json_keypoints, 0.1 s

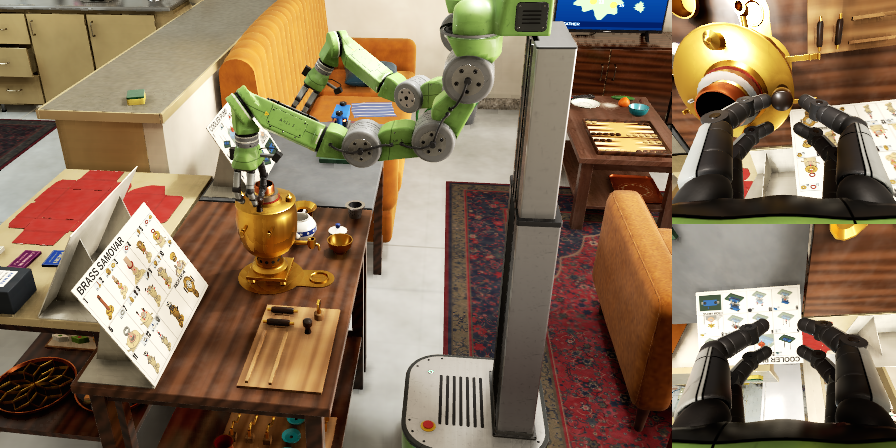R 631 -420 330, 52 -2 -85, 4 100 0, 30, tips 18 -23 147, 18 23 146, -18 23 147, -18 -23 146. L 644 172 293, 1 0 -100, 12 99 0, 29, tips 19 23 147, 18 -22 146, -18 -20 146, -18 20 146. Base. Camera 162 1730 1111, 14 -86 -49, -99 -15 -2
{"right": {"points": [568.2, -417.5, 432.1, 629.5, -445.3, 329.6, 631.8, -395.1, 329.7], "thumb": [18.4, -23.3, 146.6], "index": [18.4, 22.9, 146.2], "middle": [-18.4, 23.2, 146.9], "ring": [-18.4, -23.3, 146.3]}, "left": {"points": [642.9, 172.3, 413.3, 646.7, 196.6, 293.4, 640.9, 148.3, 293.3], "thumb": [19.0, 22.9, 146.7], "index": [18.4, -21.7, 146.0], "middle": [-18.4, -19.7, 145.7], "ring": [-18.4, 19.8, 145.7]}, "base": [0.0, 0.0, 0.000]}

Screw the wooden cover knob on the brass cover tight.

{"right": {"points": [568.2, -418.0, 431.9, 629.5, -445.8, 329.4, 631.8, -395.5, 329.5], "thumb": [18.3, -23.4, 146.6], "index": [18.4, 23.0, 146.2], "middle": [-18.4, 23.0, 146.8], "ring": [-18.4, -23.2, 146.2]}, "left": {"points": [643.0, 170.4, 415.1, 647.0, 198.1, 295.2, 640.6, 143.3, 295.0], "thumb": [19.0, 22.8, 146.7], "index": [18.4, -28.7, 147.0], "middle": [-18.4, -22.8, 147.0], "ring": [-18.4, 22.7, 146.9]}, "base": [-0.2, 0.0, 0.000]}
